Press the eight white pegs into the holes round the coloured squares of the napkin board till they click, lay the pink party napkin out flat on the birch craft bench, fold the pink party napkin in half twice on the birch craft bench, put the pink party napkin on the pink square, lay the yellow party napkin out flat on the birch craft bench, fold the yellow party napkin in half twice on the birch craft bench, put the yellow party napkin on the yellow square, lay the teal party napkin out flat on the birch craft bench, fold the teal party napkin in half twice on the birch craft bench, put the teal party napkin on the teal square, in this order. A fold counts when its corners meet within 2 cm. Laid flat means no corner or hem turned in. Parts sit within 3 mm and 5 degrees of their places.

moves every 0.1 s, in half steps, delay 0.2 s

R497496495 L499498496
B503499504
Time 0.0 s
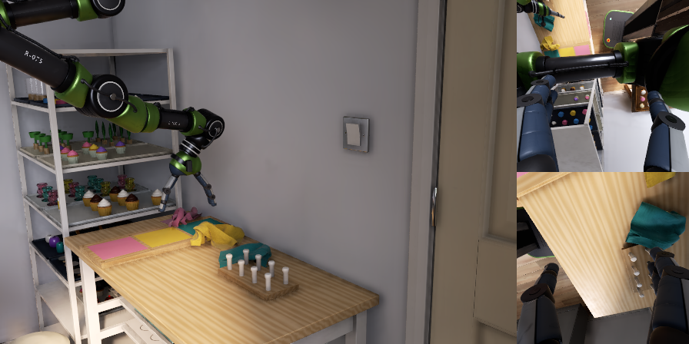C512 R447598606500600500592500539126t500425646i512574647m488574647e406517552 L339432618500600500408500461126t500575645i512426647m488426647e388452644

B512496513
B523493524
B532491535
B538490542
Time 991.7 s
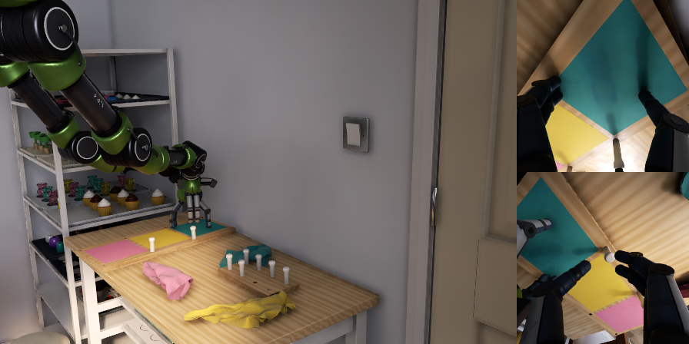C512 R442627666500600500520500402034t500474645i512525647m488525647e416550572 L437642695501600501599499486111t500562646i512434646m488434645e363560638

hold
hold
R504508509
R506508509
hold
R505506507
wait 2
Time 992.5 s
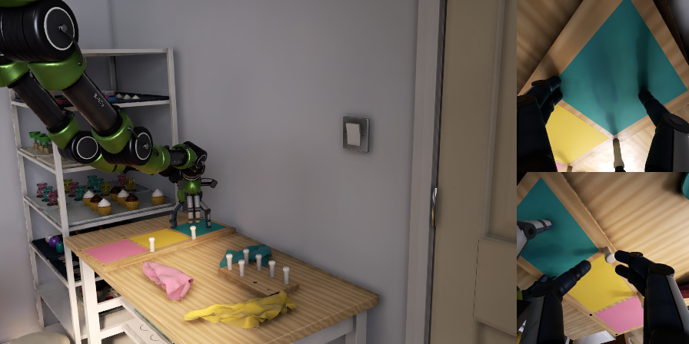C512 R443627666500600500520500402034t500474645i512525647m488525647e417550572 L437642695501600501599499486111t500562646i512434646m488434645e363560638

Rt500504500i500496500m500496500
Rt500505500i500495500m500495500
Rt500505500i500495500m500495500
Rt500505500i500495500m500495500
Rt500505500i500495500m500495500
Rt500505500i500495500m500495500
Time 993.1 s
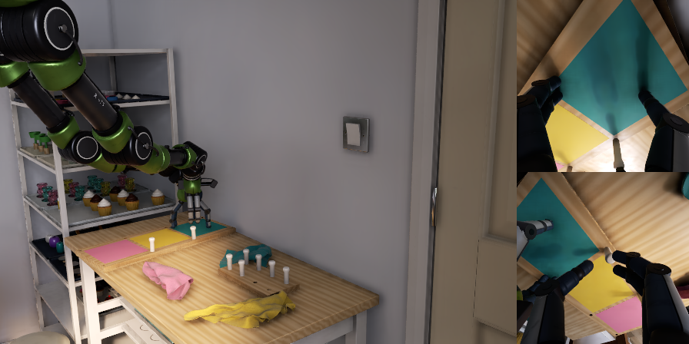C512 R443627667500600500520500402026t500478645i512521647m488521647e417550573 L437642695501600501599499486111t500562646i512434646m488434645e363560638

Rt500505500i500495500m500495500
Rt500505500i500495500m500495500
Rt500505500i500495500m500495500
Rt500505500i500495500m500495500
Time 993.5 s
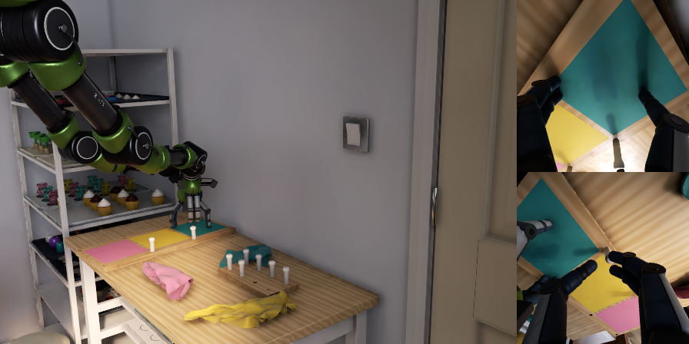C512 R443627667500600500520500402015t500484645i512516647m488516647e417550573 L437642695501600501599499486111t500562646i512434646m488434645e363560638

Rt500505500i500495500m500495500
Rt500505500i500495500m500495500
Rt500505500i500494500m500495500
Rt500501500i500499500m500499500
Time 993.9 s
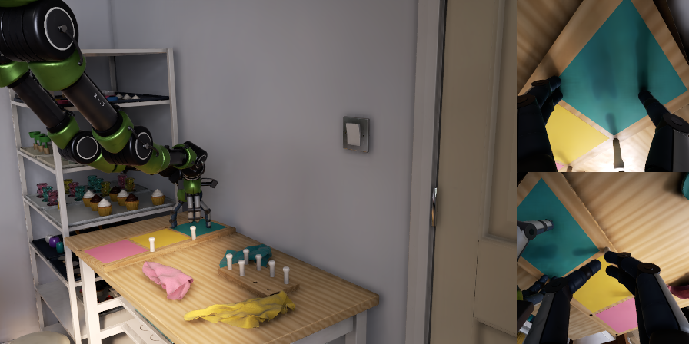C512 R443627667500600500520500402003t500490645i512510647m488510647e417550573 L437642695501600501599499486111t500562646i512434646m488434645e363560638

Rt500509496i500492497m500493497
Rt500519489i500484492m500484492
R503506505t500529481i500476487m500476487
R502510500t500527480i500477486m500477486
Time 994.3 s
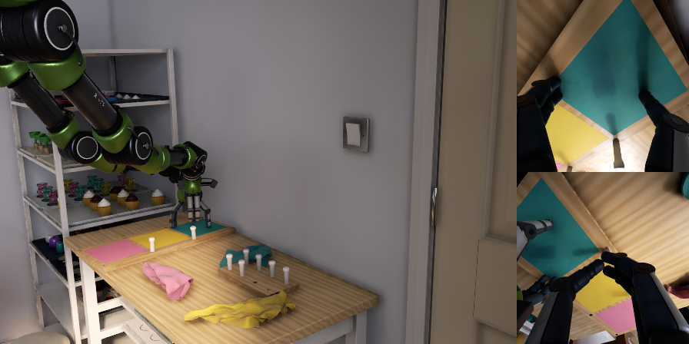C512 R443627667500600500520500402000t500494645i512506647m488506646e417550573 L437642695501600501599499486111t500562646i512434646m488434645e363560638

R503514496500498500500t500525482m500479487
R501518494t500522484
R504520493t500521485i500481489m500482489
R503516496
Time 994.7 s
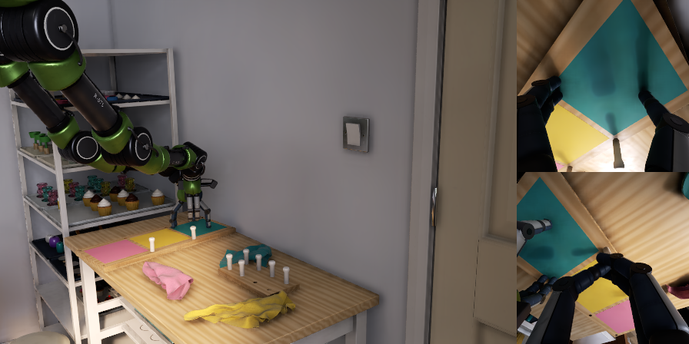C512 R443628666500600500520500402000t500503640i512499644m488499643e417550572 L437642695501600501599499486111t500562646i512434646m488434645e363560638

R504510501498500500500
hold
hold
hold
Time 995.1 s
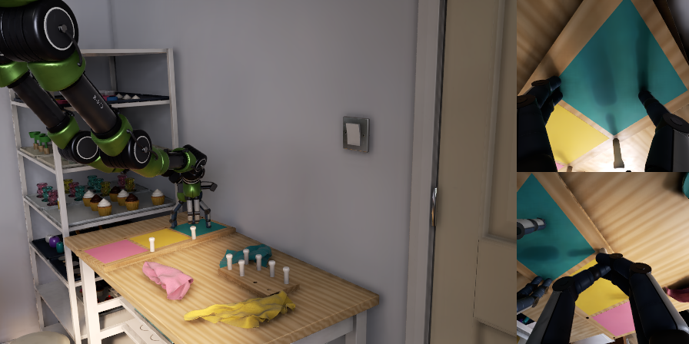C512 R443629664500600501520501402000t500503640i512499644m488499643e416551571 L437642695501600501599499486111t500562646i512434646m488434645e363560638

R503506505
R503510505
R501512504i500482489
R501512504
R503510505
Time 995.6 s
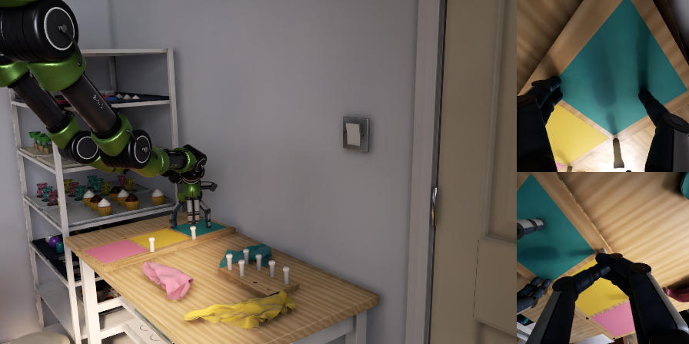C512 R443630664500600500521500402000t500503640i512499644m488499643e416551571 L437642695501600501599499486111t500562646i512434646m488434645e363560638

R503512505
R503512505
R503512505
R503512505
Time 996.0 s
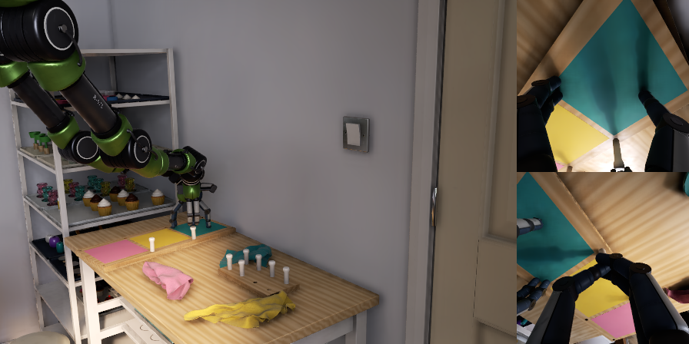C512 R442631664500600500520500402000t500503640i512499644m488499643e416551571 L437642695501600501599499486111t500562646i512434646m488434645e363560638

R505514505
hold
R503506505m500482490 L503506505500500500500
hold
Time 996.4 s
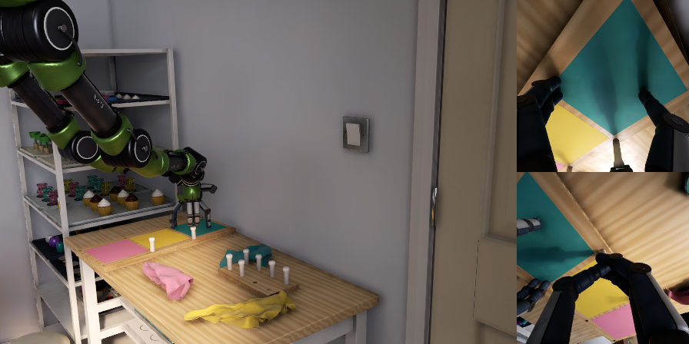C512 R442631664500600500520500402000t500503640i512499644m488499643e416551571 L437642695501600501599499486111t500562646i512434646m488434645e363560638

hold
L502506502500500500500
hold
R497504493
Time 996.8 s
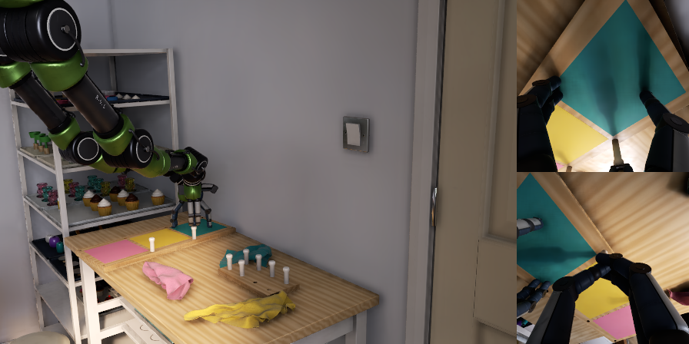C512 R443632666500600500520500402000t500503640i512499644m488499643e416551571 L437642696500600501599500486113t500564646i512434646m488434646e363560638

Lt500498500i500505501m500505501
R499506494 Lt500493501i500508502m500508502
R499508494 Lt500488501i500512502m500512502
R499510494 Lt500487502i500512502m500512502
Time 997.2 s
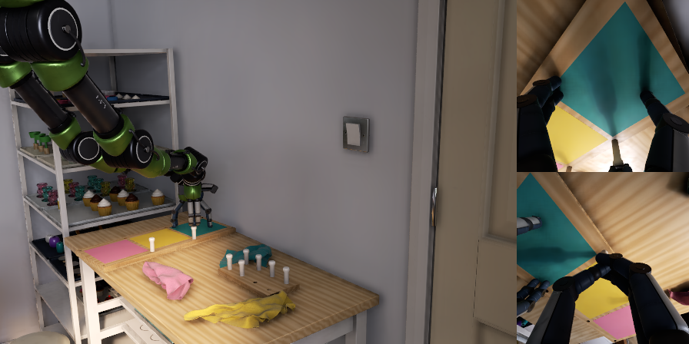C512 R443632665500600500520500402000t500503640i512499644m488499643e416551571 L437642696500600501599500486113t500564646i512434646m488434646e363560638

R499512494 Lt500493501i500508501m500508501
R499514494 Lt500499501i500503501m500503501
R499516494 Lt500503500i500500501m500500501
R499518496 Lt500504499i500499500m500499500
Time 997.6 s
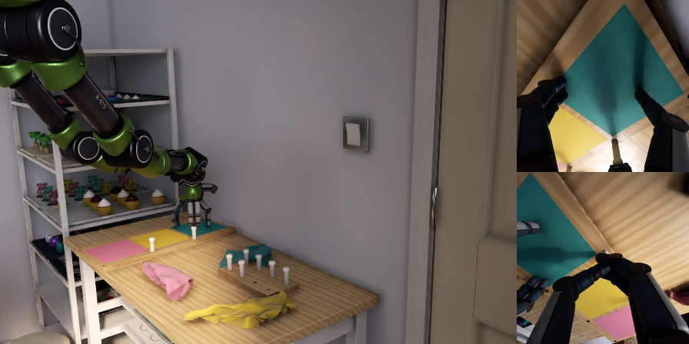C512 R443632665500600500520500402000t500503640i512499644m488499643e416551571 L437642696500600501599500486097t500556647i512441647m488441647e363560638

Lt500505499i500498500m500498500
R497520493
R498522491 Lt500503500i500498500m500498500
R498524491
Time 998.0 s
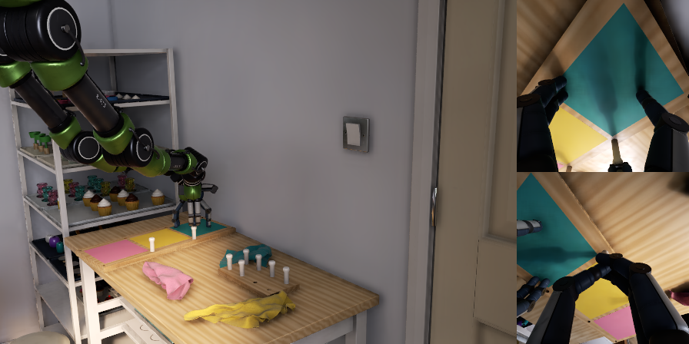C512 R443632666500600500520500402000t500504639i512499643m488498643e417550572 L437642696500600501599500486101t500559646i512441647m488441647e363560638

Rt500519487 Lm500498500
R498524489 Lt500501500
Rt500515490 Li500498500
Rm500486492 Li500498499
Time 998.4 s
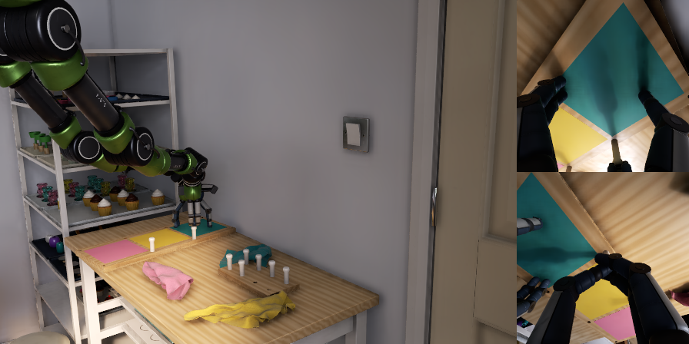C512 R443632666500600500520500402000t500507637i512496642m488496642e417550572 L437642696500600501599501486105t500562646i512440647m488440647e364560638

hold
hold
R498512489 Lm500498500
R498504489
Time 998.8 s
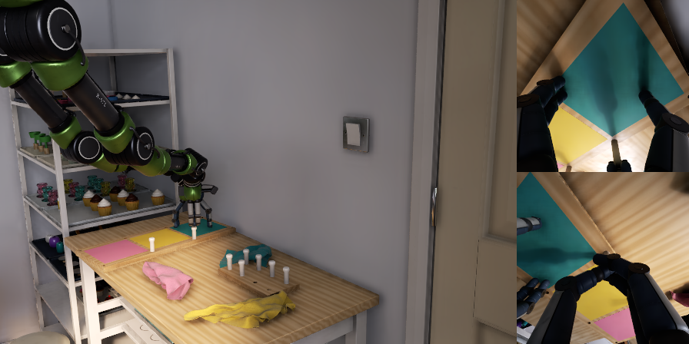C512 R443633666500600500520500402000t500509636i512495641m488495641e417550572 L437642696499600501599501486106t500562646i512439647m488440647e364560638

R498496489
R500488492
R499482494i500487492m500487492
R499476496t500512492i500488494m500489494
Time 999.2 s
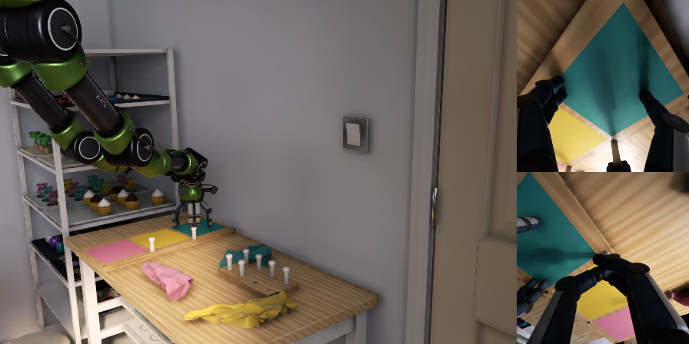C512 R443632666500600500520500402000t500508637i512495641m488495641e416551571 L438642696499600501599501487106t500562646i512438647m488439647e364560638

Ri500489494
Rt500511493i500489494m500490494
Rt500508496i500492496m500492496
Rm500493496
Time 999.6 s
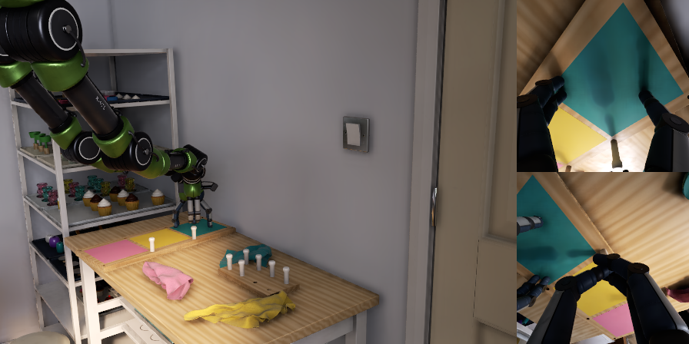C512 R443629665500600500520500402000t500508638i512495642m488495642e416553570 L438642696499600501599501487106t500562646i512438647m488439647e363560638

Rt500506497i500494497m500494497
Rt500500501i500499500m500499500
Rt500499501
R498498498t500497502i500501500m500501500
R497496495t500493504i500504502m500504502
R495494493t500495503i500503501m500503501
R495494493t500499501i500499500m500499500
R497494493t500497501i500500501m500500501
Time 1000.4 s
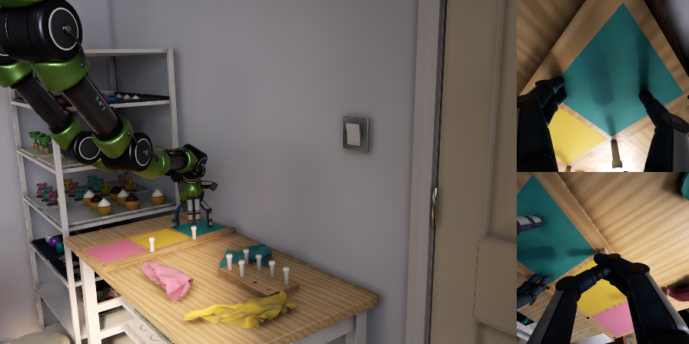C512 R443629665500600500520500402000t500506640i512497643m488497643e416553569 L438642696499600501599501487106t500562646i512438647m488439647e363560638

Rt500498501
Rt500494503i500503501m500503501
Rt500493504i500505502m500505502
hold
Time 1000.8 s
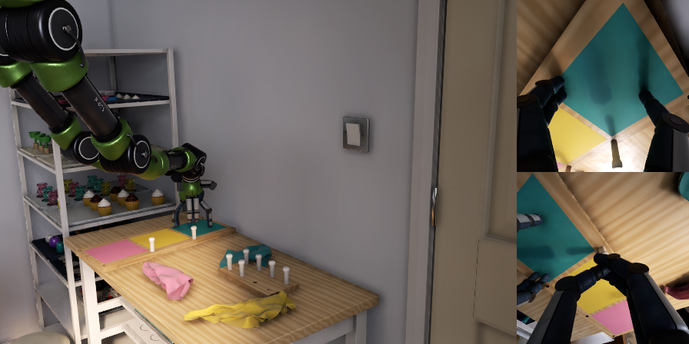C512 R442628664500600500520500402000t500505640i512496643m488496643e415554568 L438642696499600501599501487107t500562646i512438647m488439647e363560638

Rt500499501i500500501m500500501
Ri500499500m500499500
Rt500498502i500501501m500501501
Rt500492504i500506502m500506502
Rt500487505i500511503m500511503
Rt500476506i500521504m500521504
Rt500470506i500527504m500527504
Rt500471506i500526504
Ri500527506m500528506
Rt500476506i500521504m500521504
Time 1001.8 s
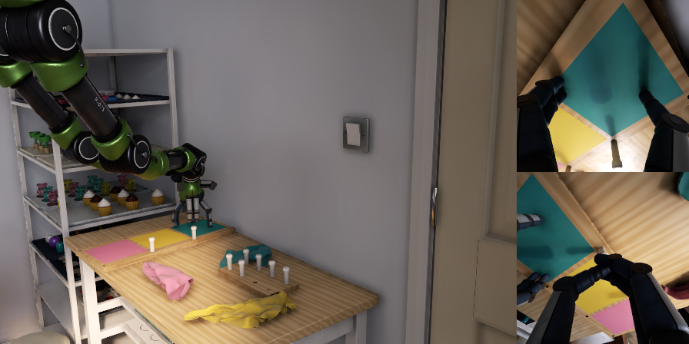C512 R442628664500600500520500402000t500504638i512497640m488497640e415554568 L438642696499600501599501487107t500562646i512438647m488439647e363560638

hold
hold
Rt500498500
hold
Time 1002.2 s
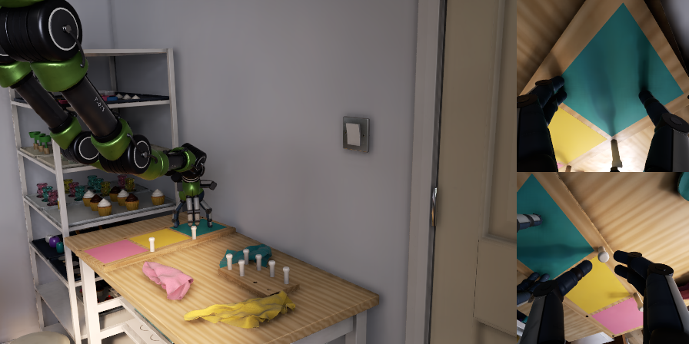C512 R442628664500600500520500402033t500475646i512524646m488525646e415554568 L438642696499600501599501487107t500562646i512438647m488439647e363560638

hold
R500506500
R500512500
R500520500
R500522498
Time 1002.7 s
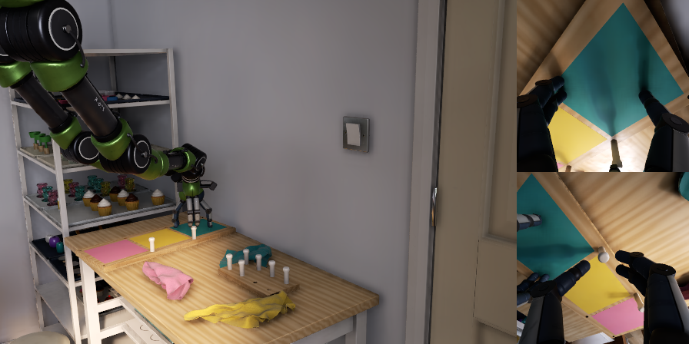C512 R442629664500600500521500402036t500473646i512526646m488526647e415554568 L438642696499600501599501487107t500562646i512438647m488439647e363560638

R500520498
R501516496
R501510496
hold
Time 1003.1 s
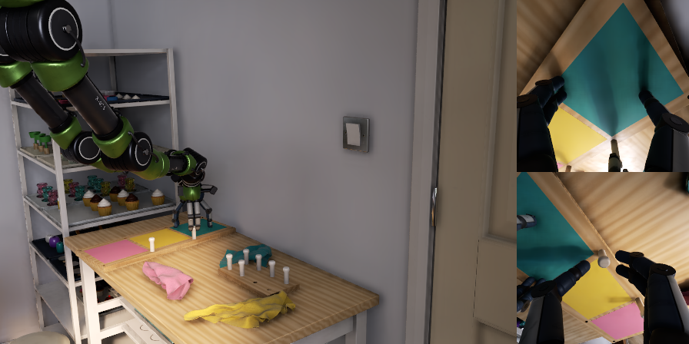C512 R442632664500600500521500402036t500473646i512526646m488526647e416553569 L438642696499600501599501487107t500562646i512438647m488439647e363560638

hold
hold
R500498502t500504500i500496500m500496500
R499498504t500505500i500495500m500495500
R497496505t500505500
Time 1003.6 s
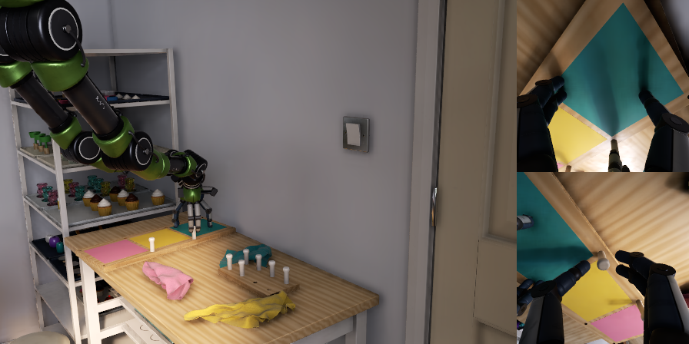C512 R443634664500600500520500402036t500473646i512526646m488526647e416552570 L438642696499600501599501487107t500562646i512438647m488439647e363560638

R497496505t500505500i500495500m500495500
Rt500505500i500495500m500495500
Rt500505500m500495500
Rt500505500i500495500m500495500
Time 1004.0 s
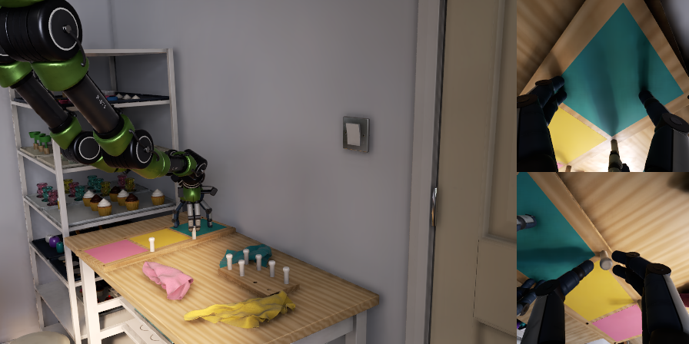C512 R442633665500600500520500402024t500479646i512520646m488520647e416551571 L438642696499600501599501487107t500562646i512438647m488439647e363560638

Rt500505500i500495500m500498500
Rt500505500i500495500m500501500
Rt500505500i500495500m500501500
Rt500505500i500501500
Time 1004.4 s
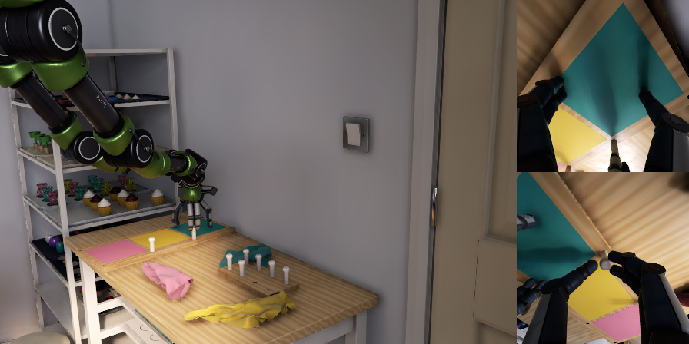C512 R442633665500600500520500402014t500485646i512515647m488517647e416551571 L438642696499600501599501487107t500562646i512438647m488439647e363560638

Rt500505498i500496499m500496499
Rt500513493i500489495m500488496
Rt500519489i500482492m500483493
Rt500522487i500481491m500481492
Rt500521488
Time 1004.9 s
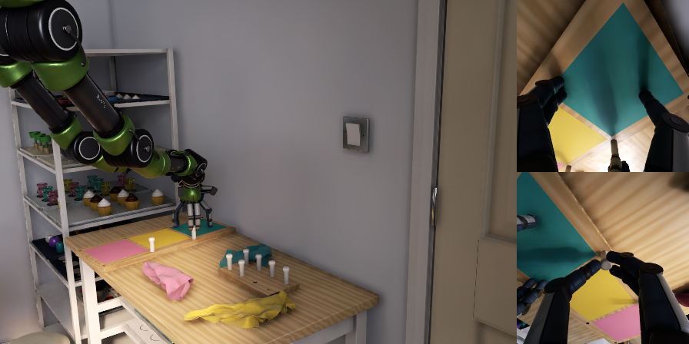C512 R442633665500600500521500402008t500489645i512513646m488516646e416551571 L438642696499600501599501487107t500563646i512438647m488439647e363560638

Rt500520489
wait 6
R500494498
hold
hold
Rt500521488i500481491m500480491
Rt500524486i500479490m500478490
Rt500527483i500476488m500475488
Rt500528483m500474488
R498492500m500474487
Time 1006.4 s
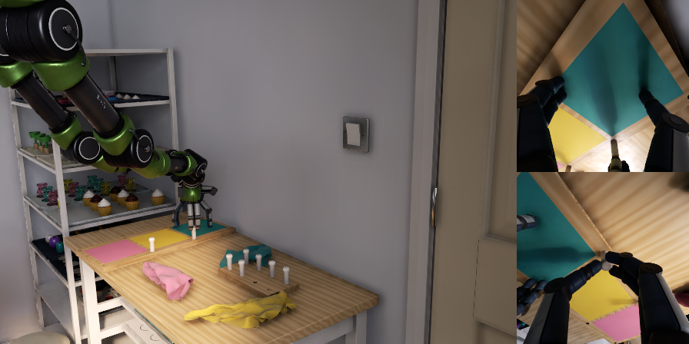C512 R442633665500600500521500402006t500490644i512512646m488515646e416551571 L438642696499600501599501487107t500563646i512438647m488439647e363560638

R496494497t500520489i500489495m500475488
R501502496500500500500t500510495i500495498m500488495 L500498498500500500500
Rt500504499i500498500m500498500
Rt500500501i500500501m500501501
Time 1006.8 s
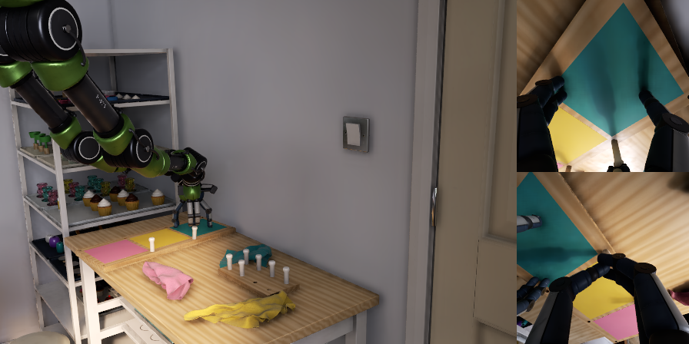C512 R442632666500600500520500402000t500501639i512501642m488504642e416551571 L438642696499600501599501487107t500563646i512438647m488440647e363560638

L498498498
Rt500502500i500499500m500499500
Rt500504499i500498500m500498500
R498502491t500502499i500499500m500499500
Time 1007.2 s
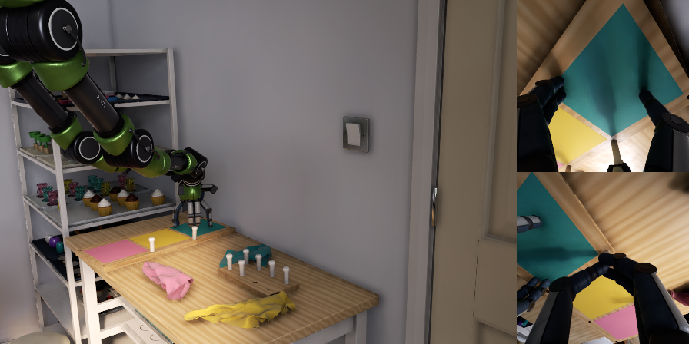C512 R443632666500600500520500402000t500499641i512503643m488505643e416551571 L438642696499600500599501487107t500563646i512438647m488438647e363560638

Rt500492502i500508502m500507501
Rt500479504i500519503m500517503
Rt500475504i500523504m500521503
Rt500480503i500523504m500521503
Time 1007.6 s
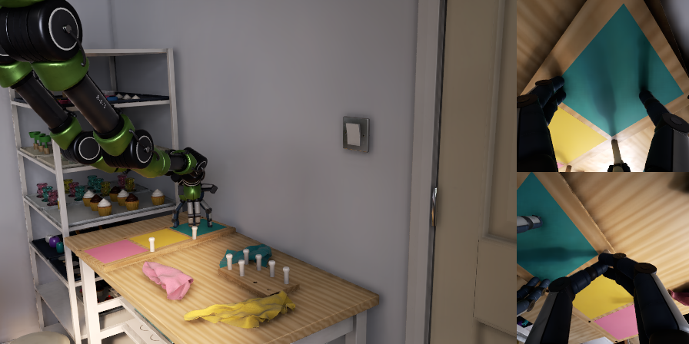C512 R443632666500600500520500402000t500497641i512503643m488506643e416551571 L438642696499600501599501487107t500563646i512438647m488438647e363560638

Ri500522504m500520503
Ri500521503m500519503
Ri500521503m500519503
Ri500521503m500518503
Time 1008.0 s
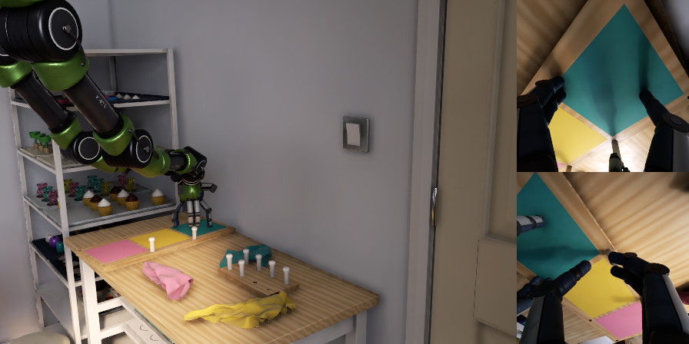C512 R442631667500600501520501402027t500474645i512517644m488519644e416551571 L437642696500600501599501487107t500563646i512438647m488438647e363560638

Ri500518503m500517503
Ri500499500m500498500
Ri500491500m500491500 Lt500501499i500499500m500499499
Ri500489499m500490499 Lt500502499
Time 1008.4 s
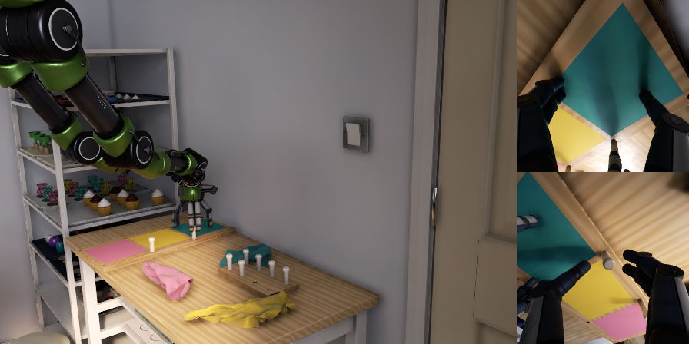C512 R443632665500600500520500402047t500473645i512538647m488537647e416552571 L438642696499600501599501486108t500563646i512438647m488438647e363560638

Rm500493499
R498498498
Ri500498500
R501502496
